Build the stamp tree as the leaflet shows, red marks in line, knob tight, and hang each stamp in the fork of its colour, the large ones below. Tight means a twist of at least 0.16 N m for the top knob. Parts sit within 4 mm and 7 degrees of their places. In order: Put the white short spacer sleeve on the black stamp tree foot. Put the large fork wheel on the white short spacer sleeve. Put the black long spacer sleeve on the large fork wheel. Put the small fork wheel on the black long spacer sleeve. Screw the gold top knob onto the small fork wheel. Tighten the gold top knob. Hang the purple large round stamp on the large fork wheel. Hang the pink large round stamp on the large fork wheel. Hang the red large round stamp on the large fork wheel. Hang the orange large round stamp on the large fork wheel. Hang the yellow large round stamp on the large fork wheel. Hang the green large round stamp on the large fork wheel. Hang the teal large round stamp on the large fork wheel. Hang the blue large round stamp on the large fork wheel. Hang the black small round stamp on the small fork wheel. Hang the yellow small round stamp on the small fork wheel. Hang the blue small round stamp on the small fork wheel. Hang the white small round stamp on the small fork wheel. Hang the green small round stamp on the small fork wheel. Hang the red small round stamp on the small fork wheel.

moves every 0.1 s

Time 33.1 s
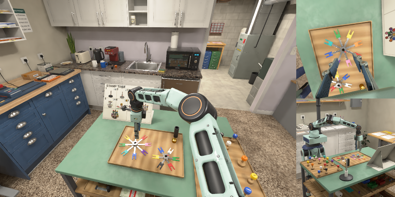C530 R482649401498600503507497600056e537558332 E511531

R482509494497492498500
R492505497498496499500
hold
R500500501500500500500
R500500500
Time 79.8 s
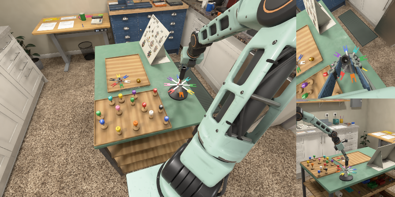C549 R552619411502587549600501494030e553509304 E485550

R500506500
R500506500
R500505500
R501505500
R501506500
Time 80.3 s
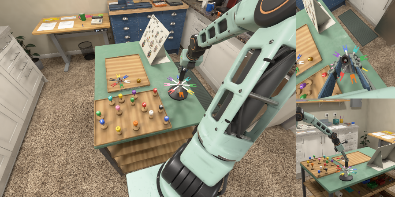C549 R552622411502587549600501494030e553510305 E485550

R501506500
R500506501
R500506501
R500506500
R500506500
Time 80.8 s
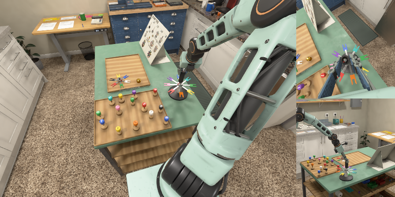C549 R552625411502587549600501493030e553511307 E485550

R500505500
R500504500
R500505500
R500506500
R500506500
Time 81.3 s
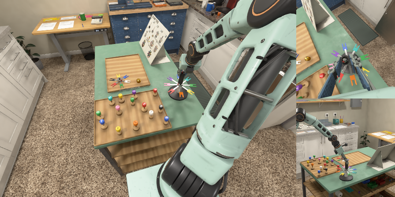C549 R552628411502587549600501494030e553512308 E485550

R500506500
R501504500
R501504500
hold
R500501500
hold
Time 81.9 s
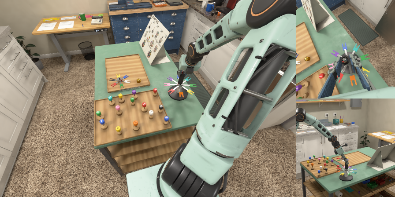C549 R552628411502587550600501493030e553512309 E485550

hold
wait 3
R500501500500500500520
hold
hold
hold
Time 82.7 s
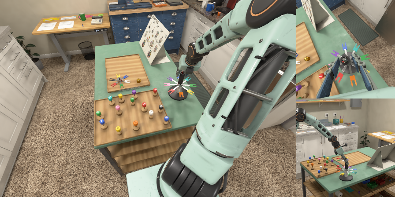C549 R552628411502587550600501493047e553512309 E485550

hold
hold
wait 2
R499492496500500500504
R499483490
R497472484
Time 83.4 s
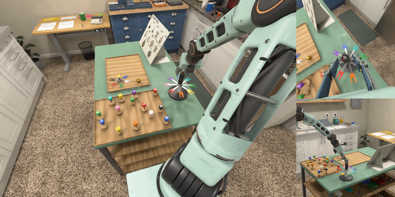C549 R552623408502587550600501493054e552510306 E485550

R492468483
R479476491499497500500
R466488502498495500500
R459496509498495500500
R457499511498495500500
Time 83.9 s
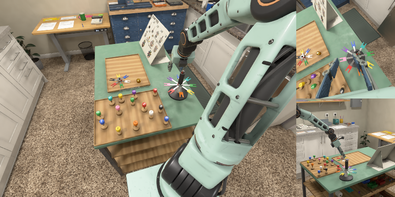C549 R536614407499588548600501500054e546505300 E485550

R457501511498495500500
R457501512498495500500
R457503510498495500500e492506518
R460504510498495499500
R461508512499495500500
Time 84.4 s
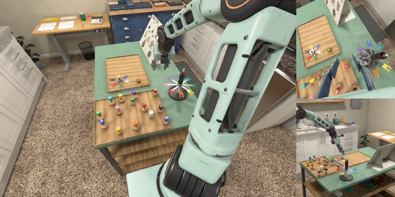C549 R514616413496590544600500509054e541508310 E485550

R461514513499495500500
R462518513498495500500
R463519513498494499500
R463518513499494500500
R464517514499495500500e489520526
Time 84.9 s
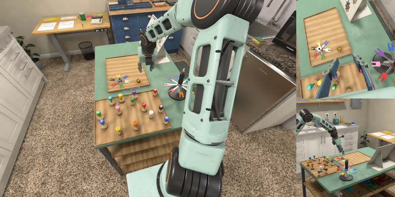C549 R493626420492591540598500519054e534517324 E485550

R464518515499495500500
R463519515499494500500
R463518515498494500500
R463516514498495500500
R464516514499495500500
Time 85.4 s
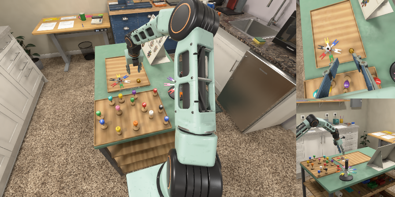C549 R473635428489593535596500529054e526530338 E485550

R463517515499494500500
R463518515499494499500
R462518515499495499500
R462518513499495500500
R465517512499495500500
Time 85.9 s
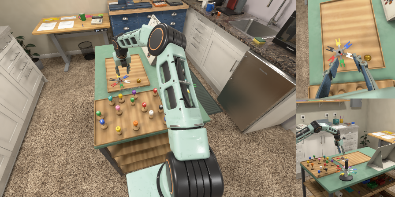C549 R453645436487594531592500539054e513547348 E485550

R473513510499496500500
R481508507500497500500
R490504504
hold
hold
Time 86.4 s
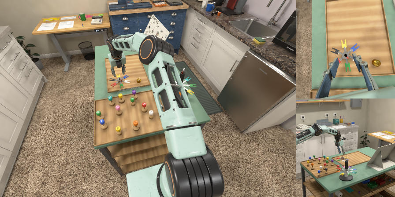C549 R446648439486595530591500542054e505557351 E485550

hold
R500504501500500501494
R499509502
R498513503500500500500
R496516504
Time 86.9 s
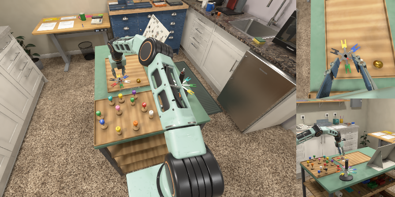C549 R445652440486594530591500542048e505559351 E485550

R496518504
R497518505
R498517505e498517504
R498517504
R499513503
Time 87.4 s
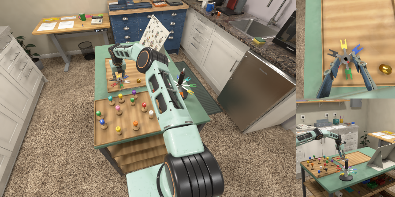C549 R444662442486595529591500542048e502568353 E485550

R498508502
hold
hold
hold
R501499500500500500493
R502499501500499500478
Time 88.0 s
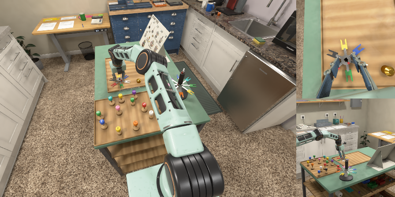C549 R444663442486594530591500542048e502570353 E485550

hold
R500500500500500500500
hold
hold
hold
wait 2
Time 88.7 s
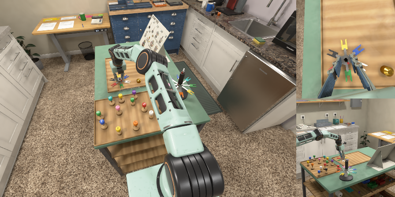C549 R444663442486594530591500542033e502570353 E485550

R500490498
R501479496
R503465494500501500500
R506459492500502500500
R514458491500506500500
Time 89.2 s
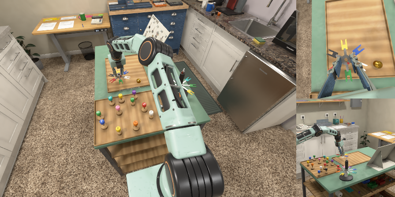C549 R446648439486594531592500540033e505559351 E485550

R522463490499511500500
R528469490499515500500
R531476489499517500500
R532480489500518500500e512473487
R531481490500518500500
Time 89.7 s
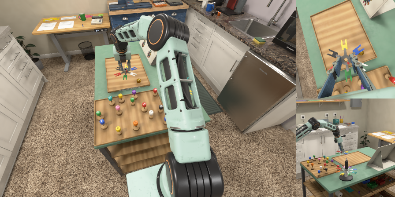C549 R462633434495594534599501511033e512539344 E485550

R531482490499518499500
R531482491499518499500
R530482491499518500500
R530482490500518500500
R530482490500518499500
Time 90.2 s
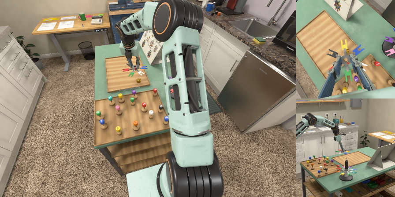C549 R478623428507594533597501477033e515528336 E485550

R528482490499518500500
R528482490499518500500
R528483490500517499500
R529483489500517499500
R530482489500518500500
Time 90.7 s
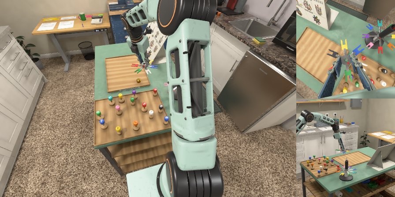C549 R494614423517594529584501446033e517520328 E485550

R531482489500518500500e508490490
R533481490499518500500
R532480490499518500500
R531481489500518499500
R530484489500518499500
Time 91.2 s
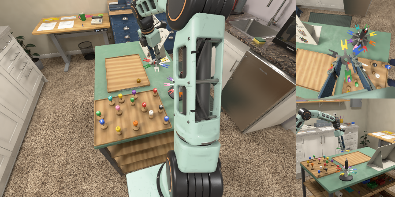C549 R509605417525594522564501423033e521515323 E485550

R531487490500518500500
R533491493500518500500
R534495494499518500500
R534499495499518500500
R535502496500518499500
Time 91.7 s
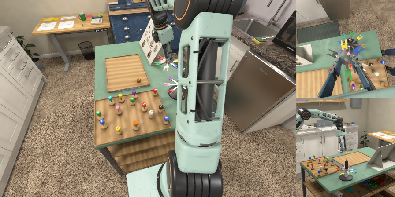C549 R529601413531594511531501405033e524514322 E485550

R536504496500518499500
R536504497500517500500
R537503498500518500500
R534503498500517499500e512508509
R525502499500513499500
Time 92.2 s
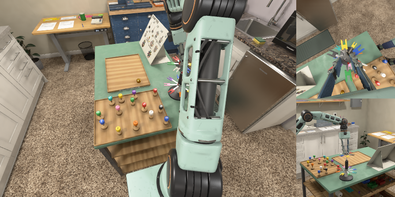C549 R548603412533594500499500400033e529518326 E485550

R517501500500509500500
R508500500500505500500
hold
R500499500
hold
R500500500
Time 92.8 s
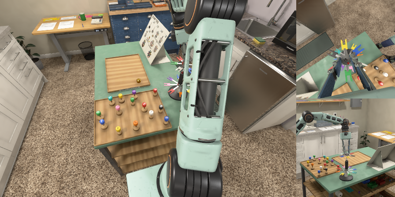C549 R551603412533594498493500400033e530519327 E485550

R500503500
R500507500
R501511499
R501512499
R500510499
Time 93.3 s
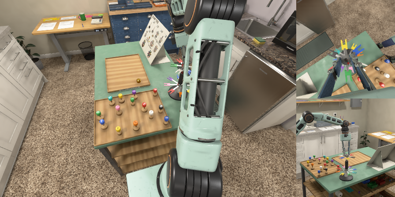C549 R552607412533594498493500400033e530520328 E485550

R500508499
hold
hold
hold
R500500500
R501502501
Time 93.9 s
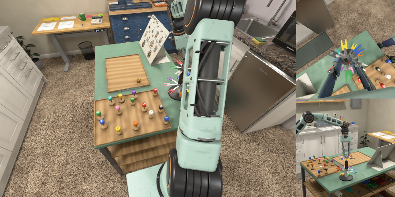C549 R552609412533594498493500400033e530520328 E485550

R502503501
R502503501
R501502500
R500503500
R500504500
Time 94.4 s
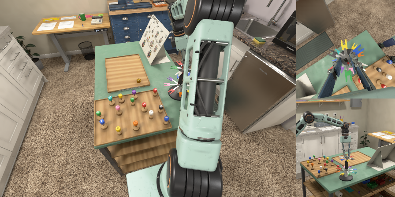C549 R552611412533594498493500400033e531521329 E485550

R500504500
R499503500
R499503500
R500504500
R500504500
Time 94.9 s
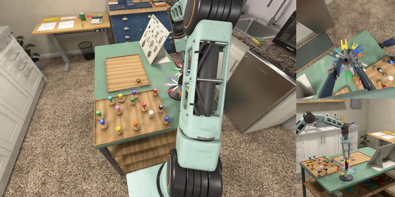C549 R552613412533594498493500400033e531521330 E485550

R500504500
R500503500
R500504500
R500506500
R500500500
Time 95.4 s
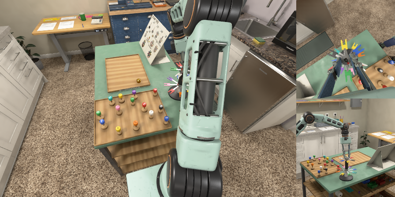C549 R552614412533594498493500400033e531522330 E485550

R500500500500500500500
hold
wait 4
R500500500
R500501500
R500502499
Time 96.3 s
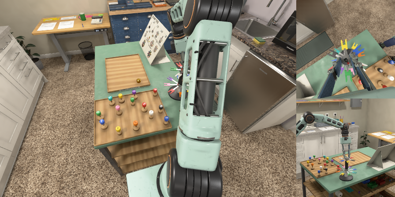C549 R552614412533594498493500400033e531521330 E485550

R500502499
R500502500
R500502500
R500502500
R500502500
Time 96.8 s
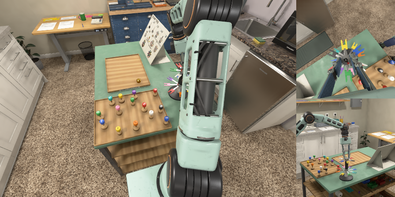C549 R552615412533594498493500400033e530521330 E485550

R500503500
R501503500
R500502500
R500502499
R500502499
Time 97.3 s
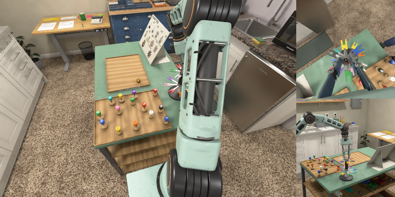C549 R552616412533594498493501400033e530522330 E485550

R500502499
R500502500
R500503500
R500502500
R500501500
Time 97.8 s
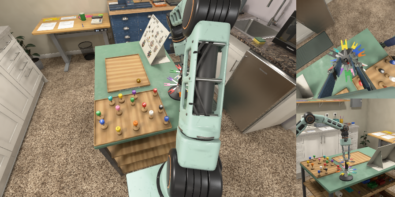C549 R552618412533594498493500400033e530522330 E485550

R501501500
R501502500
hold
R501502500
hold
R501503500
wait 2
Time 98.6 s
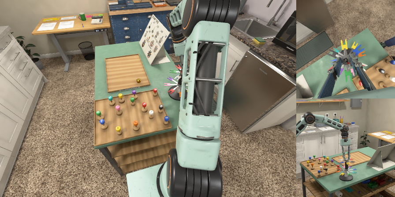C549 R552618412533594498493501400033e530522331 E485550

R501502501500500500517
hold
R501501501
hold
hold
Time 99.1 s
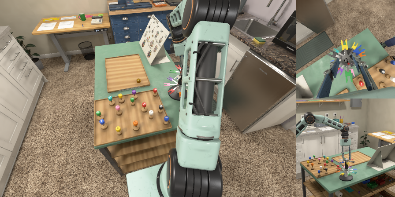C549 R552619412533594498493501400050e530523331 E485550

hold
hold
R496491499
R492480499
R484472499500498501500
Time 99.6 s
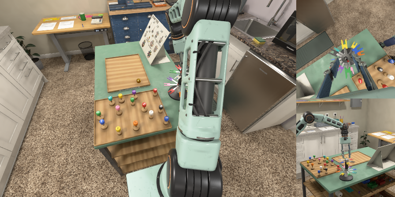C549 R550613412533594499493501400050e529521329 E485550

R476472501500497503500
R466483503500495505500
R458496505500494507500
R456502506500493508500
R457503507500493508500
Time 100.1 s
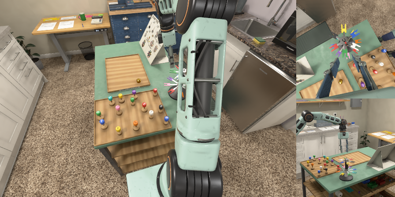C549 R532607413524597502503501400050e526519327 E485550

R457507507500493507500e497506507
R458513509500494506500
R464519513501495506500
R467522516501496505500
R468523517500496505500
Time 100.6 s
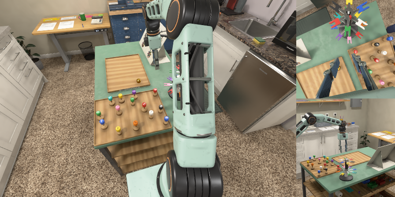C549 R509616420512599504514502401050e522525334 E485550

R467524518500496505500
R468524519501496504500
R468524521501496504500
R468524521501496504500
R469524519501496504500
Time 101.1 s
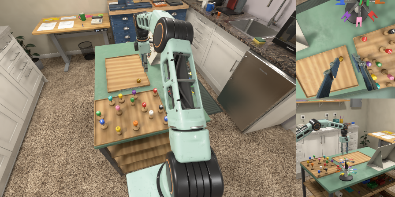C549 R491629431504600504521503402050e516541345 E485550

R469525517501496505500
R472527516501497504500
R481534514501498503500
R489539511
R496533507
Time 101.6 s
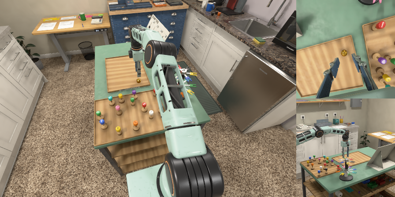C549 R481647438499600504525504403050e509560352 E485550

R500522503
R501510501
hold
hold
hold
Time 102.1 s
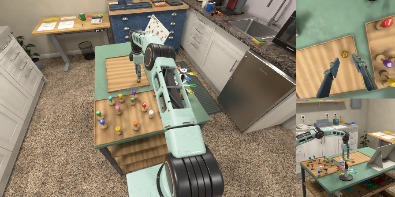C549 R481651439499600505525505403050e508563353 E485550

R500504500500500500494
R500510500
R500514501
R500515502
R500517502
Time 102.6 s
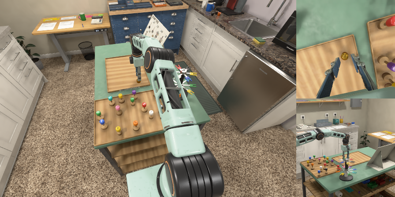C549 R481657439499600505525505403044e508567354 E485550

R500518503
R500518503501500500500
R500517502
R500513501
R500509501
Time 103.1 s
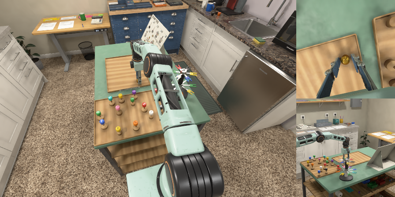C549 R481665440499600506525506403044e507573355 E485550

R500504501
hold
hold
R500499500500500500493
R500498500500500500476
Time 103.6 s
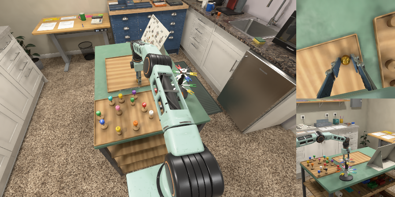C549 R481665440499600506525506403037e507574355 E485550

hold
R500499500
hold
hold
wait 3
R500489498
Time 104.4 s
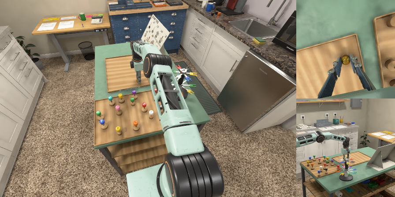C549 R481665440499600506525506403030e507574355 E485550

R500476496
R502463494e509469495
R504458491500499500500
R507455489499497500500
R510456486499494500500
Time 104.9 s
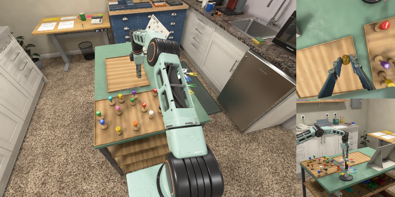C549 R482647437499600506527506404030e511557352 E485550

R516461487499489500500
R521465488499485499500
R523473488499483499500
R523478487499482499500
R524480487499482499500
